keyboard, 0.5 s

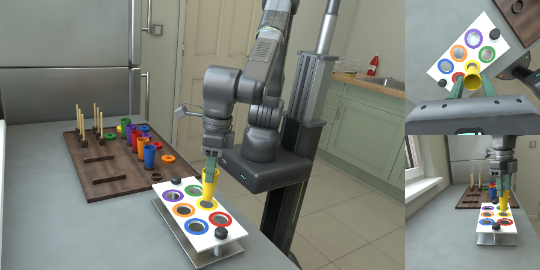R 56 371 649, 0 100 0, 15 0 99, 40. Base. Camera 523, 4 39 92, 100 -9 0

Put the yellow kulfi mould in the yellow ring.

> f53 w1 x10
